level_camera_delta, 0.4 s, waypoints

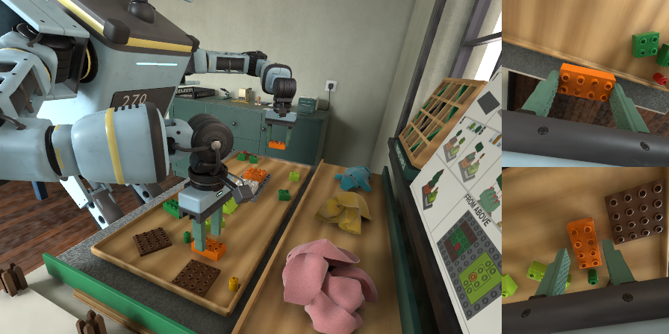R -63 329 405, 0 100 1, -45 1 -89, 43. L 127 286 944, 0 100 0, -95 0 31, 63. Base. Camera 373, 3 39 92, 100 -7 0

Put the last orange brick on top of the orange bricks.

R499516500 L500500500500500500490
